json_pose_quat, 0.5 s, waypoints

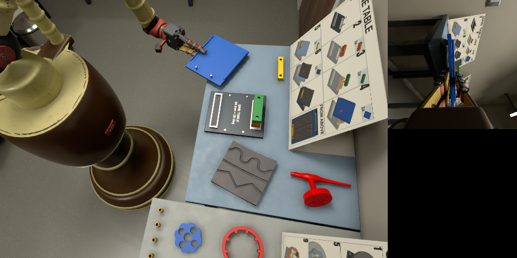R 418 396 21, 95 -31 0, 0 0 100, 11. Camera 719 -203 793, -26 34 -91, 93 35 -13
{"arm": {"position": [0.418, 0.396, 0.021], "rotation": [0.571, 0.575, 0.415, 0.414], "gripper": 0.011}}

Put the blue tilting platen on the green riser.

{"arm": {"position": [0.418, 0.397, 0.036], "rotation": [0.573, 0.573, 0.416, 0.413], "gripper": 0.000}}
